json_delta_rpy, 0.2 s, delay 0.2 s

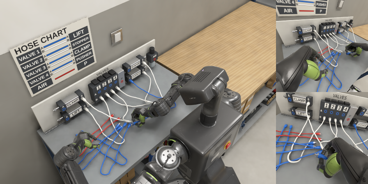R 388 86 66, 8 45 -89, 98 -19 0, 3, tips 18 33 106, 18 57 108, 7 45 63, -10 42 56, -22 42 51. L 362 344 184, -17 -65 -74, -97 26 0, 14, tips 15 -27 125, 15 -68 125, 6 -44 75, -10 -40 66, -21 -39 59. Base. Camera -284 616 1147, 55 -46 -70, -67 -74 -4

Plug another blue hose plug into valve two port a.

{"right": {"position": {"x": 36.8, "y": -2.4, "z": 13.1}, "rotation": {"roll": 0.0, "pitch": -0.4, "yaw": -11.4}, "grip": 0.00, "thumb": {"thumb_x": -0.6, "thumb_y": -2.0, "thumb_z": 1.1}, "index": {"index_x": 0.1, "index_y": 1.8, "index_z": 1.1}}}
